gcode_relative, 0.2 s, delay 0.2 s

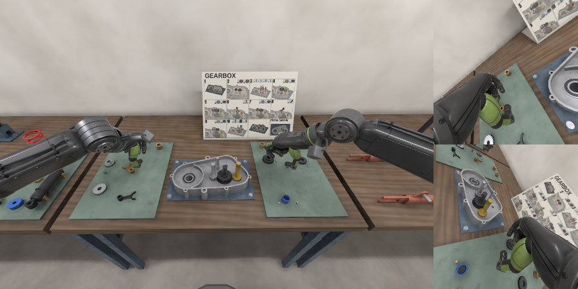R 487 -208 104, 0 0 -100, 68 74 0, 22, tips 16 21 106, 17 73 108, 6 44 74, -10 40 66, -22 39 60. L 505 253 101, 0 -1 -100, -100 -5 0, 17, tips 17 -25 106, 17 -70 107, 6 -43 75, -10 -40 66, -21 -39 60. Base. Head 0 43. Camera 105 0 542, 73 0 -68, 0 -100 0

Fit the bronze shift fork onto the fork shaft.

T1 G91 G1 X0.7 Y-2.7 Z-0.9 A0.0 B0.0 C0.4 S22.0
T2 G91 G1 X1.6 Y8.6 Z-4.3 A-0.1 B0.5 C7.6 S16.6
